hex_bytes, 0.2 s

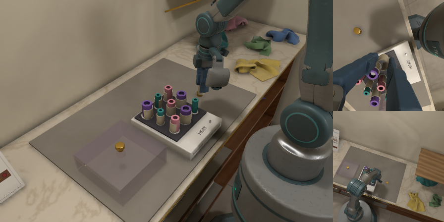R 144 568 798, 0 100 0, 19 0 -98, 27. Camera 727, 1 65 76, 100 -1 0

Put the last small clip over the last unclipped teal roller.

7158E57227F980892CCDE
